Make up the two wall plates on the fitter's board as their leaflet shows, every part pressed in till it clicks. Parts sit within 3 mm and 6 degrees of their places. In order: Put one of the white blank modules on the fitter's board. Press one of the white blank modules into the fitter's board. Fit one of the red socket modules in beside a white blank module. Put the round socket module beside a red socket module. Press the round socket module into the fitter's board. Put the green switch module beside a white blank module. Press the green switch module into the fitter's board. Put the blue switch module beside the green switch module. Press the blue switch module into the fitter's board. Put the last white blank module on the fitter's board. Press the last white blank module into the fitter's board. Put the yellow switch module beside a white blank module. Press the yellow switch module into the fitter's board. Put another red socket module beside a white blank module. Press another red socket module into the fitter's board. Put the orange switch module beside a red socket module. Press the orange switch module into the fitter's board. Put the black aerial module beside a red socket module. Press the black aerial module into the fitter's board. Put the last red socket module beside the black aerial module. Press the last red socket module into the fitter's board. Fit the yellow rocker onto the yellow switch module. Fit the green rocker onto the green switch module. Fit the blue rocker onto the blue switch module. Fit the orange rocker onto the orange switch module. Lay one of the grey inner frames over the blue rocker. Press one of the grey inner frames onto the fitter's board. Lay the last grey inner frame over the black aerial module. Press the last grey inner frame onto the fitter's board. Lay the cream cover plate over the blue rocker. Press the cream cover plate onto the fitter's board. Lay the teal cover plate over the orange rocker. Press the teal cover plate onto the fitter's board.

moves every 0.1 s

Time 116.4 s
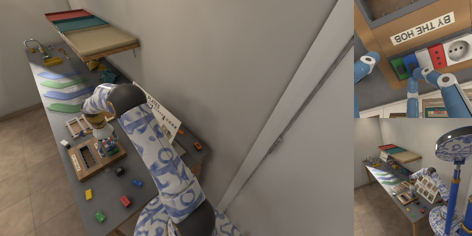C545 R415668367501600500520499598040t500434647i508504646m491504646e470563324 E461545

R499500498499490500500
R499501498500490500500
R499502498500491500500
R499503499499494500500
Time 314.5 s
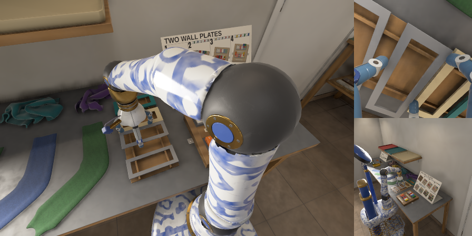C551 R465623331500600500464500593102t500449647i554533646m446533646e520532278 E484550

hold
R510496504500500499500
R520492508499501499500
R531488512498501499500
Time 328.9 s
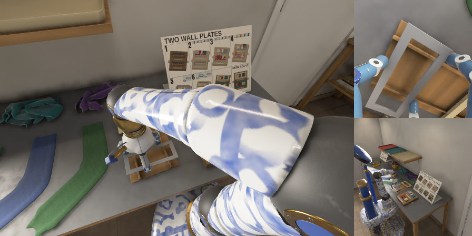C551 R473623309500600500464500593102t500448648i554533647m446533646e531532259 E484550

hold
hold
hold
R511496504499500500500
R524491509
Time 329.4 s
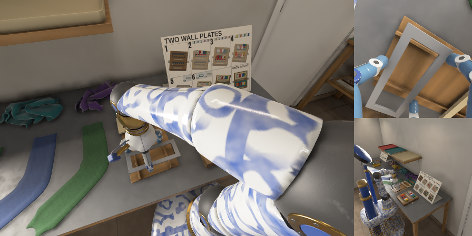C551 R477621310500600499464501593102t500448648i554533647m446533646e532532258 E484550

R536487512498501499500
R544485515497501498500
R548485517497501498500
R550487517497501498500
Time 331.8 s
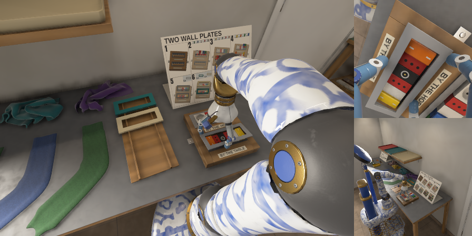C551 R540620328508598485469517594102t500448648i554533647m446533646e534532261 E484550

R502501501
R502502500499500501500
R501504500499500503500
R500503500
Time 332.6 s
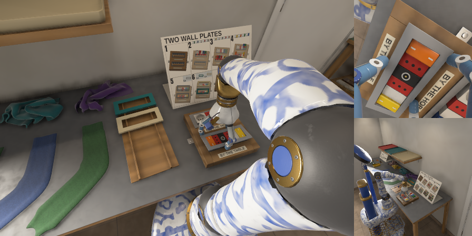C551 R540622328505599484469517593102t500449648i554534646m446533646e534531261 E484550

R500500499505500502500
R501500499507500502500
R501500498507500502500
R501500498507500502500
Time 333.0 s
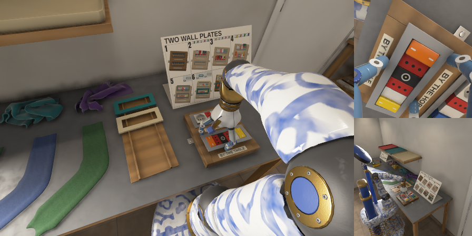C551 R540622327502600494468506595102t500449648i554534646m446533646e535532255 E484550

R500501499506500502500
R500501499504500501500
R500502500
R500502501
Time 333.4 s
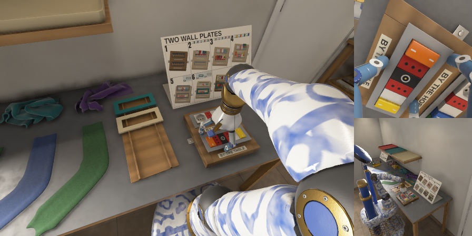C551 R540623327501600499468501595102t500449648i554534646m446533646e536533251 E484550

R500502501
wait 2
Rt500503500i499498500m501498500
Rt500501500i500499500m500499500
Rt500499500i501500500m499500500
Rt500499500i502501500m498501500
Rt500498500i502501500m498501500
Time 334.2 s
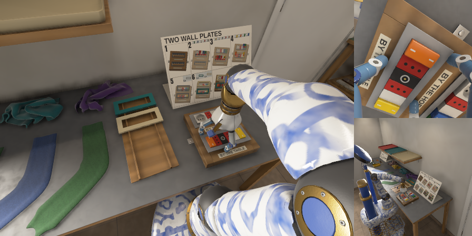C551 R540623328501600499468501595105t500447648i555535646m445534646e536533252 E484550

Rt500498500i502501500m497501500
Ri502501500m498501500
Rt500498500i501500500m499500500
Ri499499500m501500500
Ri498499500
hold
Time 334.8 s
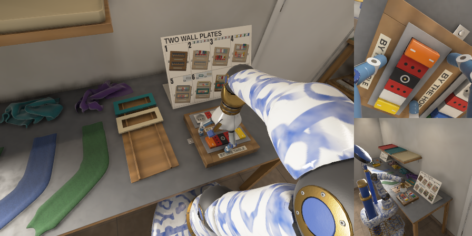C551 R540623328501600499468501595107t500445648i555535646m444535646e536533252 E484550

R500497500
R500493500
R500491500501501501500t500495500i500499500m500499500
R502492500t500493499i500498500m500498500
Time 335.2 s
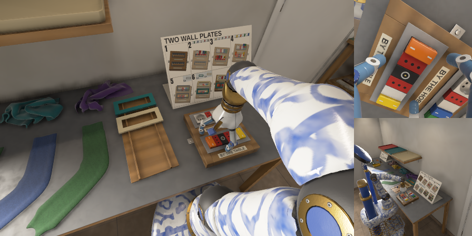C551 R540620328500600500469500595109t500442648i555534646m444534646e536533250 E484550

R509495503t500493499i501498500
R516499508
R512500506t500498499
R504500502
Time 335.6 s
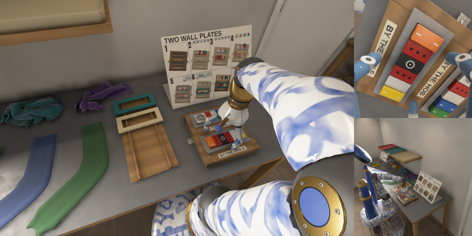C551 R545619330499600499469500595112t500437647i555532646m444533646e536533252 E484550

Rm501499500
Rt500499500
Rt500511500i492495500m509494500
Rt500518500i484491500m516490500
Ri485491500m515491500
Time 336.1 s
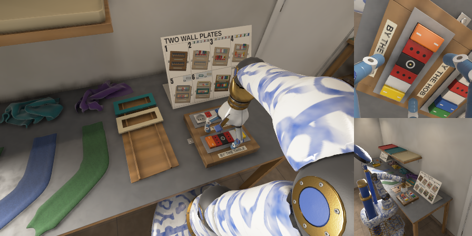C551 R545620330500600500469500595094t500446647i549528647m452528646e536533252 E484550

hold
Rt500503500
hold
hold
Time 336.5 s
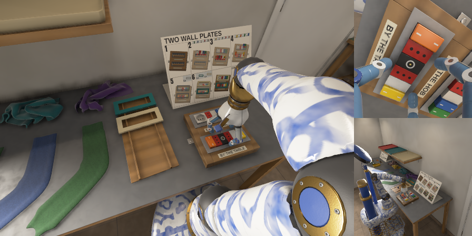C551 R545620330500600500469500595074t500455647i539523646m461522646e536533252 E484550

hold
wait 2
R500505500
R500509500
R500508500
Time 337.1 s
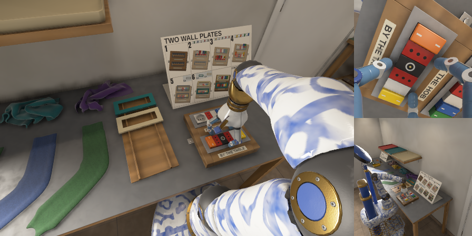C551 R545622330500600500469500595074t500455647i539523646m461522646e536533253 E484550

R500504500
R500504500m500500501
R500505500i499500500
Ri498500501m500501502
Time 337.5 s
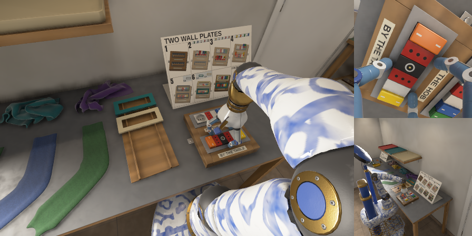C550 R545622330500600501469499595074t500455647i540522646m461522646e536533253 E484550

Rm500502502
Rt500501500i497501502m500502503
R500505500499500500500i496501502m500503502
R500504500
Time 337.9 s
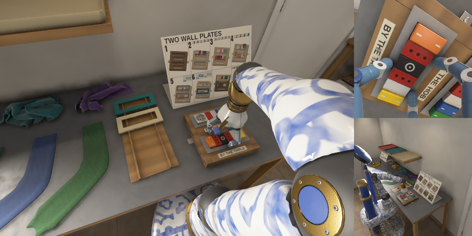C550 R545622330500600501469499595073t500455647i539522647m461522648e536533253 E484550

R500498500
R500492500
R500487500t500499500i501499498m500499498
R500486499m500498498
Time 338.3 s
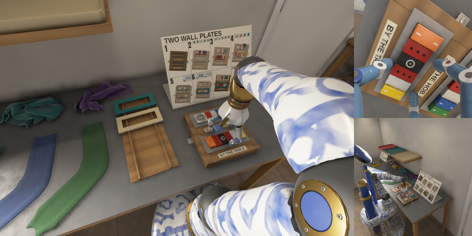C551 R545618330500600500469500595072t500455647i537522647m462523647e536533252 E484550

R500491500i503500499
hold
hold
hold
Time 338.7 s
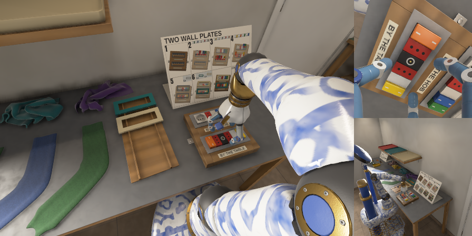C551 R545617330500600500469500595074t500455647i539523647m461523646e536533251 E484550

R489498503t500497500i503501500m497501500
R477497506t500492500i507504500m493504500
R467495509500499500500t500487500i512507500m488507500
R460494510t500484500i515509500m485509500
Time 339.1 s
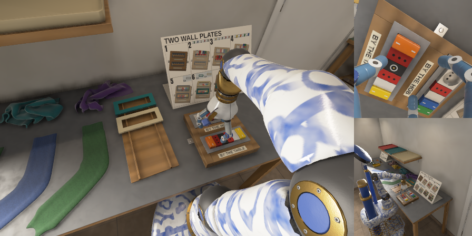C551 R534615333500600500469500595093t500445647i547527647m453527647e536533253 E484550

R455496511501499501500t500483500i516509500m484509500
R453498512t500488500
R452501513502499502500
R452504513503499502500
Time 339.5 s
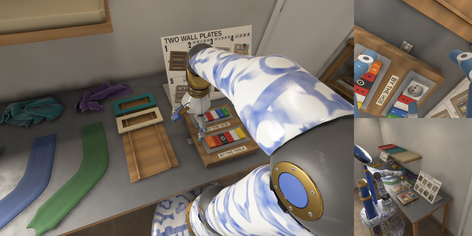C551 R513615338500600502468498595123t500430647i560535647m440535647e533532259 E484550

R453506513503499502500
R453507513503499502500
R453507513503499502500
R453508514503499502500
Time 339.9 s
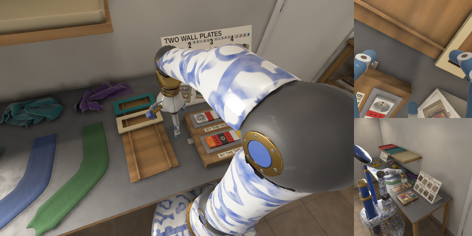C551 R493618344499600506466494594123t500430647i561535647m439535647e529531269 E484550

R453510514502499502500
R454511514
R455510515501499501500
R455508515
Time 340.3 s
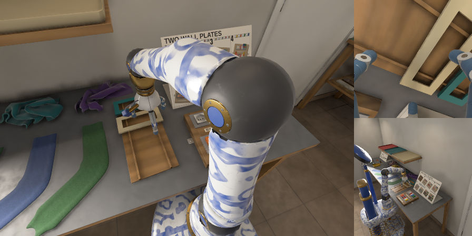C551 R472622350498600507465493594123t500430647i561535647m439535647e520533282 E484550

R456504516498499500500
R461500516496499499500
R469498513496499499500
R478498509497499500500
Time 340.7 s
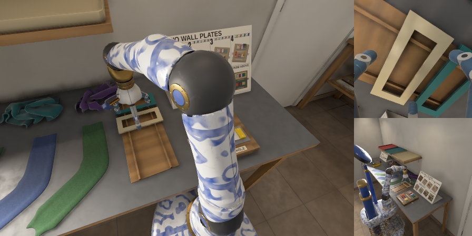C551 R457622356500600501464499593123t500430647i561535647m439535647e510538295 E484550

R489499505498500500500
hold
hold
hold
hold
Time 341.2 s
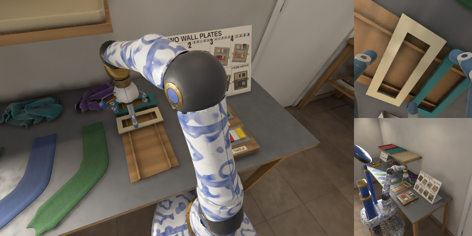C551 R455622357500600500464500593123t500430647i561535647m439535647e508539298 E484550

R500509501
R500518500
R500519499
R501513498
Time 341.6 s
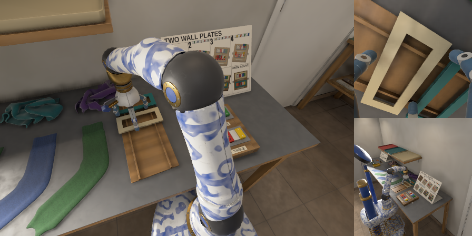C551 R455628356500600500464500593123t500430647i561535647m439535647e507540299 E484550

R501507498
hold
hold
hold
Rt500510501
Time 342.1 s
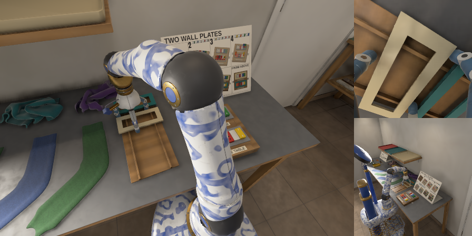C551 R455630356500600500464500593123t500430647i561535647m439535647e507540299 E484550

hold
Rt500509501
Rt500507500
Rt500507500
Rt500506500
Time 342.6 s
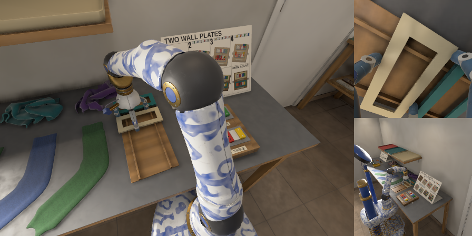C551 R455630356500600500464500593119t500440648i561536647m439536646e507540299 E484550

Rt500504500i499498500m501498500
Ri499497500m501497500
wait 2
R500492500
R500484500
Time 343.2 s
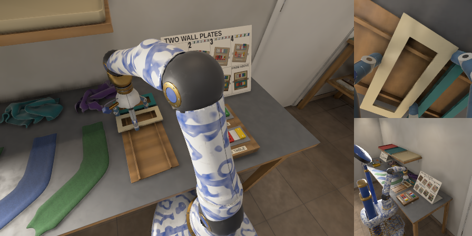C551 R455627356500600500464500593118t500439647i561536647m439536646e507540299 E484550

R500482500
R500485500
R500491500
R500497500
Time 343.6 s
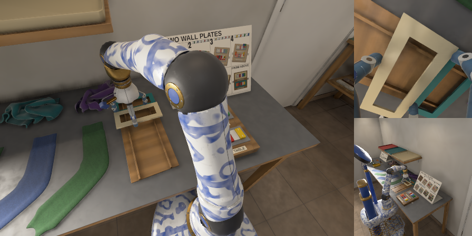C551 R455622356500600500464500593118t500439647i561536647m439536646e508539297 E484550

hold
hold
R512501499501500500500
R525502498502501499500
R536499498501501498500
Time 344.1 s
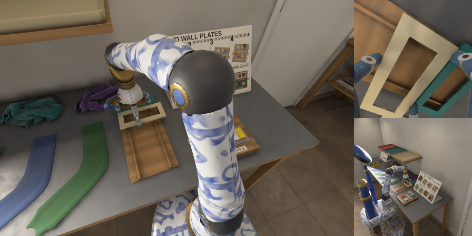C551 R461623356500600502465499594118t500439647i561536647m439536646e511537295 E484550

R543497499
R548492500498501497500
R550489501496501496500
R549490501496501497500
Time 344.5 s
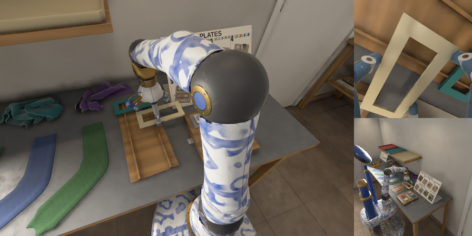C551 R481620355504600499466502594118t500439647i561536647m439536646e518534289 E484550

R551491501496501498500
R551493502495501498500
R551495502495501499500
R551498502495502499500
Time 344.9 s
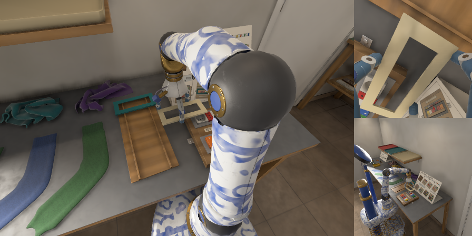C551 R503617356505600493467509594118t500439647i560536647m439536646e524533285 E484550

R551499502495502499500
R548501503495501500500
R545503502496501501500
R536504502497501501500
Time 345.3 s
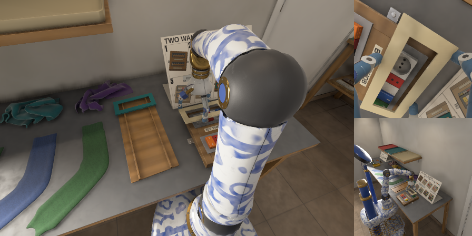C551 R524617356503599486469515594118t500439647i560536647m439536646e527533287 E484550

R525502501497500500500
R513501500498500500500
hold
hold
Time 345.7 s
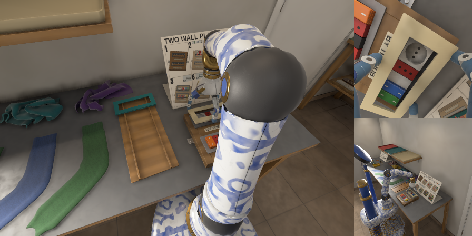C551 R531618357502598483469517594118t500439647i560536647m439536646e528534289 E484550

hold
R500501500501500499500
R500503500
R499505499
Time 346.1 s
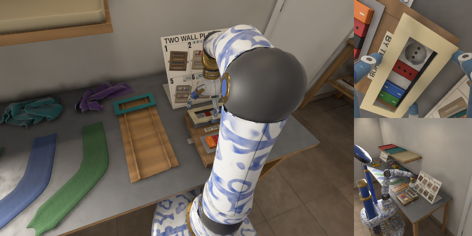C551 R531619357503599484469516594118t500439647i560536647m439536646e528534289 E484550

R500505500
R500503500
R500502500
R499500500
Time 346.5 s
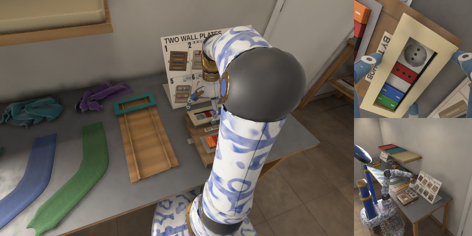C551 R531621356503599484469516594118t500439647i560536647m439536646e527534289 E484550

R498500499
R498503499501500499500
R499505500501500498500
R500504499
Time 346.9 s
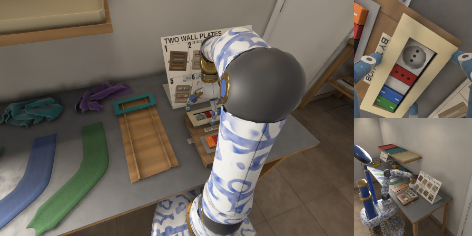C551 R531622356504599485469516594118t500439647i560536647m439536646e527534289 E484550

R501501498500500499500
hold
R501501498500500500500
R501501498502500501500
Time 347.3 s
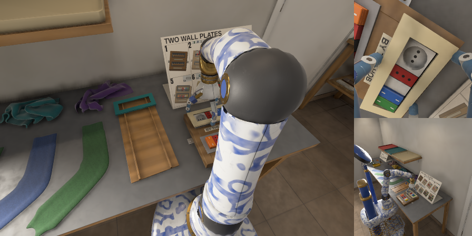C551 R531622356505599485469516594119t500440647i561537646m439537646e527533288 E484550

R501501498505500501500
R501501498506500501500
R500500499506500502500
R500500499506500502500
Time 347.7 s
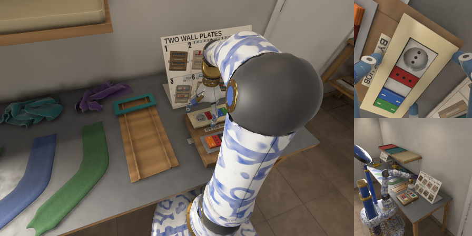C551 R531623355502600493469507595118t500440647i561536646m439536646e528532283 E484550

R501500498506500502500
R500500499
R500500500
R500501501
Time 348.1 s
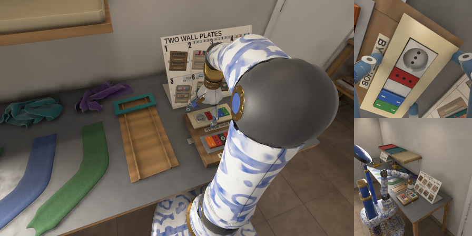C551 R531623355500600499469502595118t500440647i561537646m439537646e529532280 E484550

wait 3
Rt500502500i500499500m500499500
Rt500501500i500501500m500501500
Rt500499500i501501500m499501500
Rt500498500i502501500m498501500
